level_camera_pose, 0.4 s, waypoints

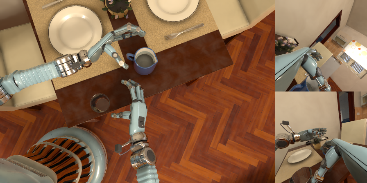R -64 1015 98, -70 63 34, 33 -13 93, 108, tips 16 23 126, 25 156 127, 7 156 127, -12 156 122, -28 155 103. L -13 922 268, 89 13 -44, -45 7 -89, 108, tips 16 -23 126, 25 -155 127, 7 -155 127, -11 -156 122, -28 -156 103. Camera 1148, 0 99 12, 100 0 0
R484754275430563534533487593108t500500500i500500500m500500500r500500500l500500500 L497731317589513456455507411108t500500500i500500500m500500500r500500500l500500500

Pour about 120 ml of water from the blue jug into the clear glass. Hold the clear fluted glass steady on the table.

R479757266425561527524488596108t500499500 L503743318585517450448504414108
